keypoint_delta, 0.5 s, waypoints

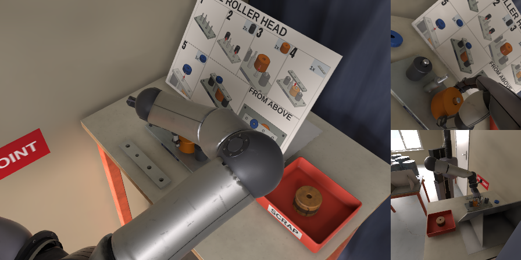R -17 698 601, 0 100 0, 76 0 65, 54, tips 12 6 105, 20 72 105, 5 73 105, -9 36 47. Base. Camera 747, 0 75 67, 100 0 0

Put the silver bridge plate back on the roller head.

R500500500488500490512500510t500492500i500507500m500508500r501498507 B500500500
